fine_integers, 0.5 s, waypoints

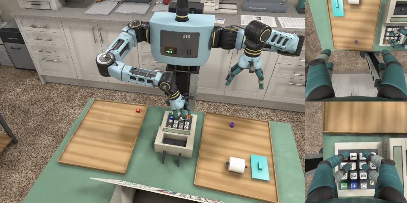R 375 81 68, 0 42 -91, 100 0 0, 28, tips 19 -22 131, 19 22 131, -19 22 131, -19 -23 131. L 357 314 300, 0 0 -100, 0 -100 0, 112, tips 19 66 131, 19 -66 131, -19 -66 131, -19 66 131. Base. Camera 1225 159 909, -73 -20 -66, -24 97 -4
37531,8126,6785,-19838,-19818,-4371,2808,1859,-2211,13083,1857,2216,13106,-1857,2212,13114,-1857,-2251,13101,35697,31358,30008,31396,-1,-29,11170,1857,6611,13104,1857,-6609,13104,-1857,-6607,13104,-1857,6614,13101,0,0,0

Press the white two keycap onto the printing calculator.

38084,8131,6752,-19849,-19810,-4361,2835,1860,-2249,13085,1857,2227,13101,-1857,2174,13121,-1857,-2249,13112,35715,31366,29996,31400,0,-35,11170,1857,6611,13104,1857,-6609,13104,-1857,-6607,13104,-1857,6614,13101,8,12,-1
